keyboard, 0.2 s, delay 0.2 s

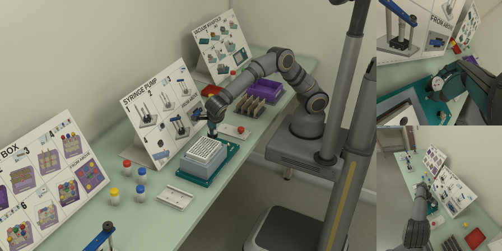R 87 910 1288, -1 100 -1, 9 1 100, 35, tips 12 14 104, 18 62 105, 4 63 105. Base. Camera 974, 0 56 83, 100 1 0

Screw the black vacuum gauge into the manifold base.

> w1 e1 x15
